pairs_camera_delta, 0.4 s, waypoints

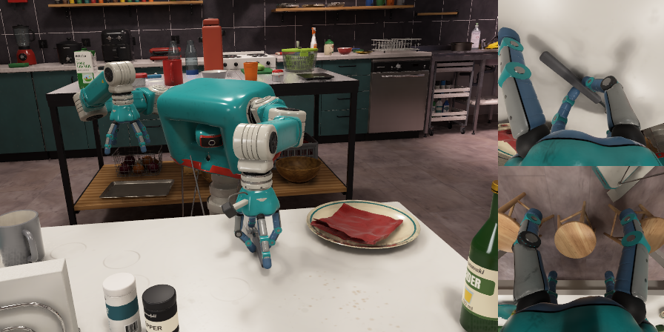R -366 -63 1285, 3 95 31, 78 17 -60, 126, tips 0 -73 123, 72 0 123, 0 72 123, -72 0 123. L 19 160 849, 3 96 27, -99 7 -13, 9, tips 0 11 122, 92 0 112, 0 -12 122, -93 0 112. Camera 426, -3 -95 -31

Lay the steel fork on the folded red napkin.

R: position x=+0 y=+0 z=+0 | L: position x=+16 y=-48 z=+0 grip=-9 thumb thumb_x=+0 thumb_y=-10 thumb_z=-5 index index_x=-8 index_y=+0 index_z=+6 middle middle_x=+0 middle_y=+14 middle_z=-7 ring ring_x=+7 ring_y=+0 ring_z=+6
